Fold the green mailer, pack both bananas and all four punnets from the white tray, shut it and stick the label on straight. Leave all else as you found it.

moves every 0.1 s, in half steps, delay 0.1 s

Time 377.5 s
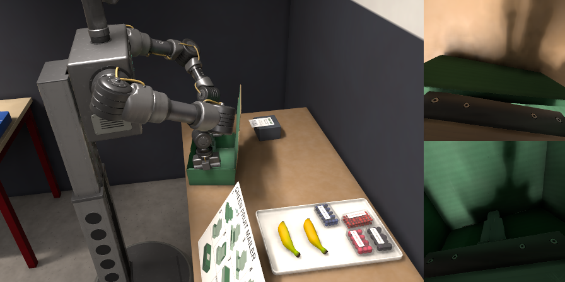C533 R478757569512599492599488496000e492657527 L482757631514599508599487494000e457650673

R503532490
hold
hold
R504504498500502483500 L503502502495498486500
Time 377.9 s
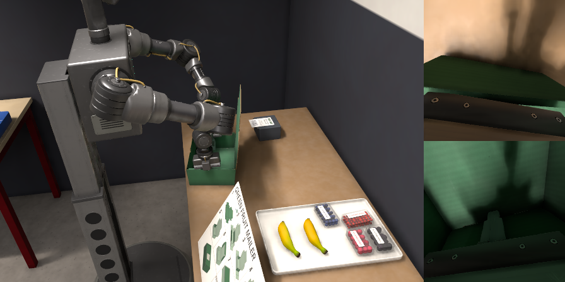C533 R478757569512599492599488496000e492657528 L482758631513599508599487494000e457650673

R505478504503502482500 L504476495491498486500
R502474497504500485500 L503472502
R498478489 L502478511
R499490484 L498488509
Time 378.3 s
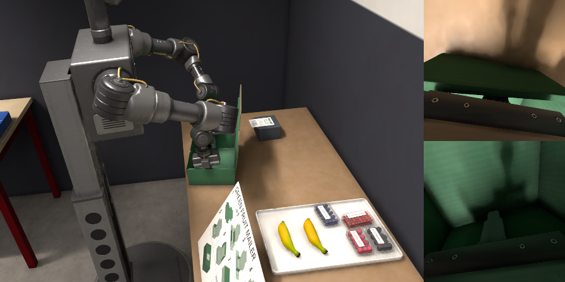C533 R478754569516598494598483495000e493655526 L482754632517598504598483495000e454648678

R506498485 L506496509e500490503
R530504483497496498500 L522502507503496500500
R554504481496494499500e516484482 L539504504503492500500
R567504478496492499500e522478477 L546502502503490500500
